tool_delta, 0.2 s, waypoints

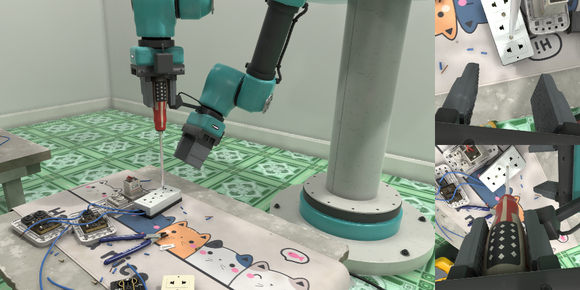R -118 139 700, 0 100 0, 89 0 46, 35. L -63 280 736, -44 83 -34, -48 10 87, 56. Camera 660, 0 32 95, 100 -1 0

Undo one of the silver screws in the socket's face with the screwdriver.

R500500504500500500466 L500500500
